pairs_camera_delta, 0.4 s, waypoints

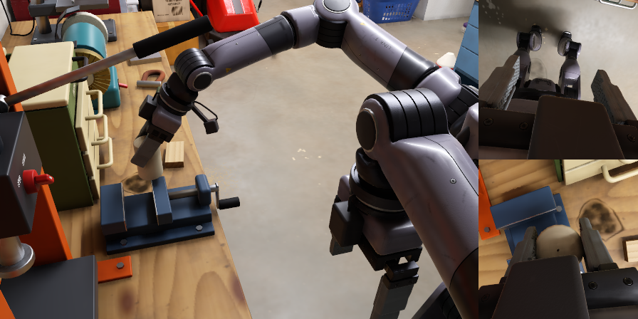R -199 -18 891, -57 69 44, -11 -59 80, 52. L 143 138 514, 0 80 59, -26 -57 78, 94. Camera 660, 0 -80 -59

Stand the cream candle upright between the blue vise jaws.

R: position x=-16 y=+44 z=-42 rotation rx=-0.3 ry=-6.1 rz=-4.6 grip=-5 | L: position x=+0 y=+0 z=+0
